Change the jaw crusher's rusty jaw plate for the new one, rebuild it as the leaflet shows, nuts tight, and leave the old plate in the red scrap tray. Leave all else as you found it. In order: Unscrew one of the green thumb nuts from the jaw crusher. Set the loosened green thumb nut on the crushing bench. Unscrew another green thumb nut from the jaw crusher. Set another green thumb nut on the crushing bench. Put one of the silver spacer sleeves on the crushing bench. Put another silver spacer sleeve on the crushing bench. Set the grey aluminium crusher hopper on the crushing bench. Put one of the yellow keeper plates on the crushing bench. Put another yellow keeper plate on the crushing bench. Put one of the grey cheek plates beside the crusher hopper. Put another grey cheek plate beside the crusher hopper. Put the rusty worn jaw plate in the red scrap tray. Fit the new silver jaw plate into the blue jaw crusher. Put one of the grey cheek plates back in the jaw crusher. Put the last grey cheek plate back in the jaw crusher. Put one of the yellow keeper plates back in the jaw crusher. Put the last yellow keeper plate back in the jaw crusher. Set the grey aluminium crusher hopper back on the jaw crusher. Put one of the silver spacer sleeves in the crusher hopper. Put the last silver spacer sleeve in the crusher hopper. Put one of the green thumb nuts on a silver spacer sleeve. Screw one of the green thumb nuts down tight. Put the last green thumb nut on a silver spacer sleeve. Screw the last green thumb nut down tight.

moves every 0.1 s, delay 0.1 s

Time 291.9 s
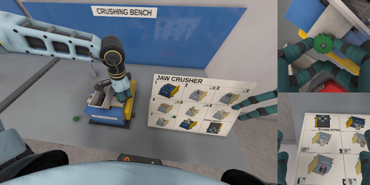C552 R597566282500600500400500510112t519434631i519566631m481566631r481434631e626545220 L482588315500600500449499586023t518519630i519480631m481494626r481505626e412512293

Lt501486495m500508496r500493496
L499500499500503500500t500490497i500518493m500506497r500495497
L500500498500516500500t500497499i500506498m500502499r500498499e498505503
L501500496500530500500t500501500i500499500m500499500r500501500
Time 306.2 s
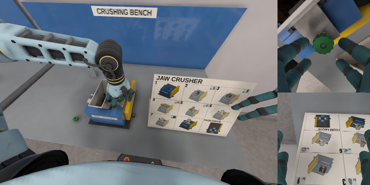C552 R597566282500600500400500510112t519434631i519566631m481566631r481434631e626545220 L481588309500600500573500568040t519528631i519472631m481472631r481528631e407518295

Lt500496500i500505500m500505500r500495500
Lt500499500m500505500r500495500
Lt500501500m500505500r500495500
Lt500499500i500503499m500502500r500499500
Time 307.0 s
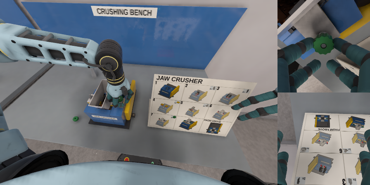C552 R597566282500600500400500510112t519434631i519566631m481566631r481434631e626545220 L481589309500600500573500568022t519518630i519481630m481495625r481505625e408518295

L503498503500464500500t500476489i500538478m500520488r500480488e506494500
L503498505500457500500t500478490i500536480m500518489r500482490
L502498506501454500500t500479491i500535482m500516491r500484491
L501498506501453500500t500480492i500533484m500515492r500485492
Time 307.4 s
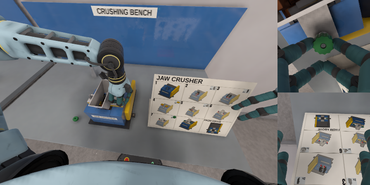C552 R597566281500600500400500510112t519434631i519566631m481566631r481434631e626545220 L482588310500600500541500591021t519518630i519481631m481495625r481505626e410515294

L500498506501453500500t500481493i500532485m500514493r500487493e505492498
L499499507501453500500t500482493i500530485m500513493r500488493
L499499507500453500500t500483494i500529487m500511495r500489495
L498498506500453500500t500485495i500526489m500508496r500492496
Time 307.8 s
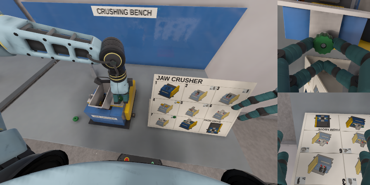C552 R597566282500600500400500510112t519434631i519566631m481566631r481434631e626545220 L483588313500600500488500599022t519518630i519481631m481495626r481505626e411513293

L497498505500461500500t500486495i500524490m500506497r500494497e503494497
L498498503501476500500t500487496i500522492m500505498r500496498
Lt500489497i500520493m500503499r500498499
Lt500490497i500518493m500501499r500499499
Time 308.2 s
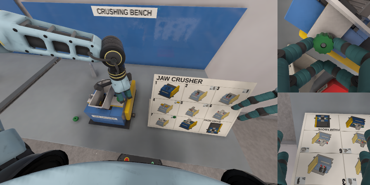C552 R597566282500600500400500510112t519434631i519566631m481566631r481434631e626545220 L482588315500600501450500586022t519518631i519480631m481494627r481506626e412511292

Lt500491497i500517494m500499500r500501500
Lt500493498i500514495m500498501r500502501
L500499499500503500500t500495499i500510497m500498501
L501499497500516500500t500498499i500504499m500500501r500500501
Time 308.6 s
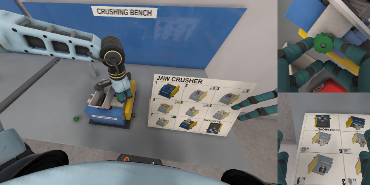C552 R597566282500600500400500510112t519434631i519566631m481566631r481434631e626545220 L482588315500600501449499586023t519519631i519480631m481492627r481508627e412511292

L502499495500530500500t500501500i500499500m500500499r500500499
L502499493500541500500t500503500i500497500m500498500r500502500e497508504
L501499492500545500500t500505500i500495500m500496500r500505500
L499500492500547500500t500510499i500491499m500485502r500514502
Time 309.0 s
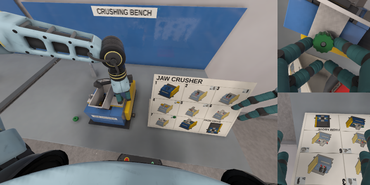C552 R597566282500600500400500510112t519434631i519566631m481566631r481434631e626545220 L483588313500600501486499599030t519522631i519477632m481491627r481510627e411513293

L498500491500547500500t500507500i500493499m500484503r500515503e494510503
L497500492500547500500t500503500i500497499m500486503r500513503
L496500492500547500500m500491502r500509502
L495500492500547500500i500501500e492511502
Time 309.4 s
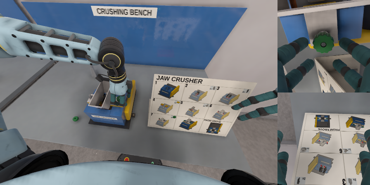C552 R597566282500600500400500510112t519434631i519566631m481566631r481434631e626545220 L482588310500600501540499592042t519529631i519471631m481475631r481525630e409515294

L494500492500544500500
L495500494500531500500
L497500497500517500500m500499500
hold
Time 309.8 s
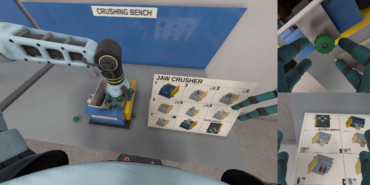C552 R597566282500600500400500510112t519434631i519566631m481566631r481434631e626545220 L481588309501600500572499569041t519528631i519471631m481473631r481527631e407518294

hold
L499499499
Lr500501500
Lt500489500i500511500m500510500r500491500
Lt500492498i500513497m500512497r500488497
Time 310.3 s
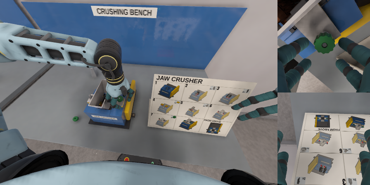C552 R597566282500600500400500510112t519434631i519566631m481566631r481434631e626545220 L481588309501600500573499568037t519526631i519473631m481474631r481526631e407518294

Lt500497500i500504500m500503500r500497500
L499500499i500504501m500504501r500497501
Lt500492498i500511497m500509498r500491498
Lt500479492i500530486m500529486r500471487
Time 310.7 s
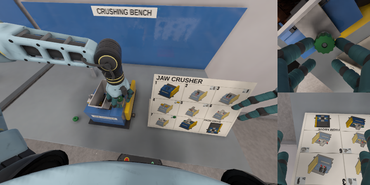C552 R597566282500600500400500510112t519434631i519566631m481566631r481434631e626545220 L481588309501600500573499568026t519523631i519481631m481482631r481518630e407518294

Lt500468483i500543470m500541471r500459471
Lt500468483i500543469r500466475
L500499500500492500500t500470485i500542472m500527481r500474481
L502499502500477500500t500472487i500540474m500525484r500476484
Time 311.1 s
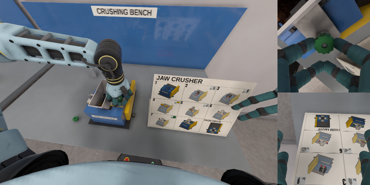C552 R597566282500600500400500510112t519434631i519566631m481566631r481434631e626545220 L481588309500600500572500569022t519520630i519482630m481495625r481505625e407518294

L503499504500464500500t500473488i500539476m500523485r500477485e506494501
L503499505501457500500t500474488i500538476m500522485r500477485
L503499506501454500500t500475489i500537478m500521486r500478486
L502499507501453500500t500476490i500535480m500520488r500480488e507492499
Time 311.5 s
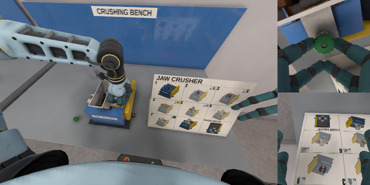C552 R597566282500600500400500510112t519434631i519566631m481566631r481434631e626545220 L482588310500600500535500594022t519520630i519482630m481496626r481505626e410515294

L501499507500453500500t500477491i500534481m500519489r500481489
L499499507500453500500i500534482m500518489
L498499508500453500500t500478492i500533483m500517490r500483490e504493497
L497499508501453500500t500480492i500531484m500515491r500485491
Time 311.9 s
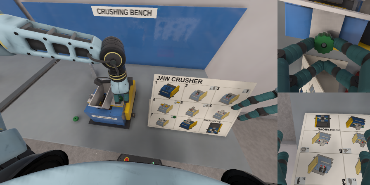C552 R597566282500600500400500510112t519434631i519566631m481566631r481434631e626545220 L483588313500600500481500598022t519519630i519481631m481495626r481506626e411512293

L497500507501462500500t500482493i500529486m500513493r500487493
L497500505501476500500t499484494i500527487m500510494r500489494
Lt499486495i500525489m500508495r500491495
Lt500487496i500523490m500507496r500493496
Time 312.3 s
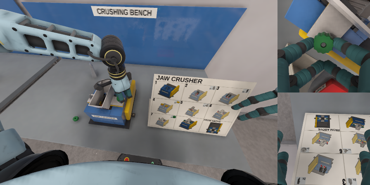C552 R597566282500600500400500510112t519434631i519566631m481566631r481434631e626545221 L482588315500600501449499586023t518519630i519480631m481495626r481506626e412511293

L499500501t500488496i500523491m500506497r500494497
Lt500489496i500522491
L500500500500503500500t500492497i500517494m500504498r500495498
L501500498500516500500t500497499i500506498m500502499r500498499
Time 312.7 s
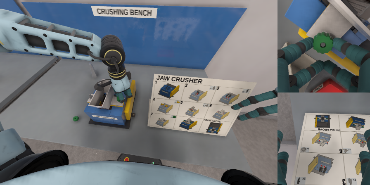C552 R597566282500600500400500510112t519434631i519566631m481566631r481434631e626545221 L482588315500600501448499586023t519519630i519480631m481494626r481506627e412510293

L502501495500531500500t500501500i500499500m500499500r500501500e498508505
L502501493500542500500t500503500i500497500m500497500r500503500
L501500492500546500500t500505500i500496500m500495500r500505500
L499500491500547500500t500510501i500492500m500485503r500515503e494510503
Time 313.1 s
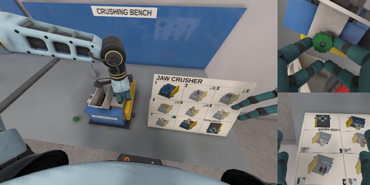C552 R597566282500600500400500510112t519434631i519566631m481566631r481434631e626545220 L483588313500600500486500599029t519522630i519476631m481491627r481509627e411513293

L498499491500547500500t500506501i500493500m500484504r500516504
L497500491500547499500i500497500m500485504r500514504
L497500492500547499500r500509502e493510503
L496500492500547500500i500501500m500494501
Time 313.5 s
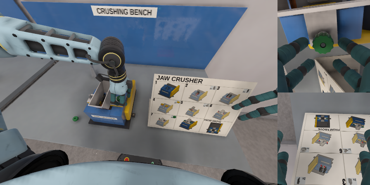C552 R597566282500600500400500510112t519434631i519566631m481566631r481434631e626545220 L482588311500600500539500592041t519528631i519471631m481475631r481525631e409515294

L495500493500544500500r500503500
L495500495500532500500
hold
Lr500501500
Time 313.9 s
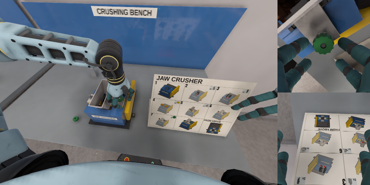C552 R597566282500600500400500510112t519434631i519566631m481566631r481434631e626545220 L481588309500600500573500569040t519528631i519471631m481472631r481527631e408518294

hold
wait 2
Lt500495500i500511500m500510500r500490500
hold
Lt500495500i500505500m500505500r500495500
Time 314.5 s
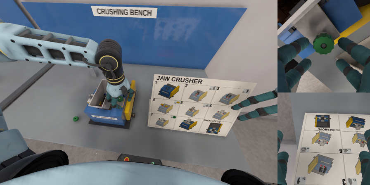C552 R597566282500600500400500510112t519434631i519566631m481566631r481434631e626545220 L481588309500600500573500568034t519525631i519476631m481476631r481524631e407518294

Lt500495500i500501500m500504500r500496500
Lt500495500
Lt500489496i500520493m500518494r500482494
Lt500481492i500533485m500529486r500471486
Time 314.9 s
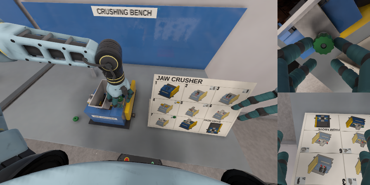C552 R597566282500600500400500510112t519434631i519566631m481566631r481434631e626545220 L481588309500600500573500568026t519520631i519478632m481484630r481516630e407518294

Lt500482492i500533484m500527486r500473486
L501499499500492500500t500482493i500531486m500516492r500484492e501501501
L503499501501478500500t500483494i500528487m500513494r500488494
L504499503501464500500t500488496i500522491m500507497r500493497
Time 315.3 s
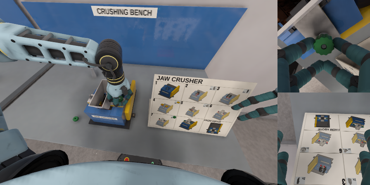C552 R597566281500600500400500510112t519434631i519566631m481566631r481434631e627545220 L481588309500600500567500574023t519519630i519480631m481495627r481506627e408517294

L504498505501456500500i500521492m500506497r500494497e507493500
L503498506500453500500t499489497i500520493m500505498r500495498
L502498507500453500500t499490497i500518494m500503499r500497499
L501498507500453500500t499492498i500516495m500501500r500499500
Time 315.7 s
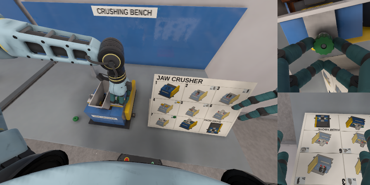C552 R597566282500600500400500510112t519434631i519566631m481566631r481434631e627545220 L482588311500600500522500597024t519520631i519480632m481494628r481506627e410515294

L500499506501453500500t500493498i500514495m500499500r500501500e505492497
L500499506501452500500t500495499i500513497m500498501r500502501
L499499507501452500500t500496499i500511497m500497501r500503501
L499500506500461500500i500510497m500496501r500504501
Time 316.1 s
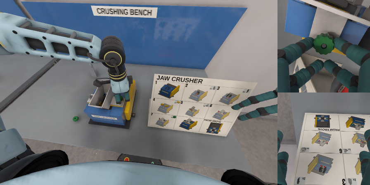C552 R597566282500600500400500510112t519434631i519566631m481566631r481434631e627545220 L483588313500600500468500595025t518521631i519480632m481492628r481508628e412512293

L499500504500475500500t500496499i500509497m500496501r500504501
Li500508498
Lt500494498i500511497m500501500r500499500
Lt500491497i500515495m500505498r500495498
